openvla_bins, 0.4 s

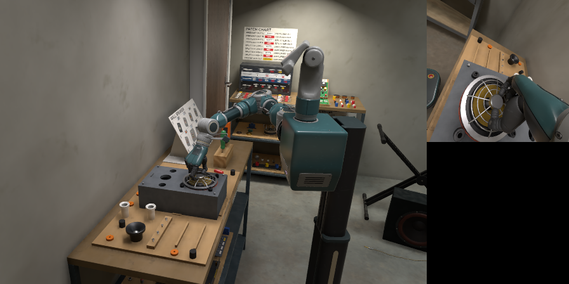R -61 152 1478, 3 89 45, -55 39 -74, 20, tips 17 22 107, 17 70 108, 6 45 63, -10 42 56, -22 42 51. Base. Camera 836, 2 -93 -37

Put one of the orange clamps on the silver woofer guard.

128 128 128 128 128 128 79 126 124 128 127 133 127 128 129 134 129 125 132 128 127 133 128 128 128
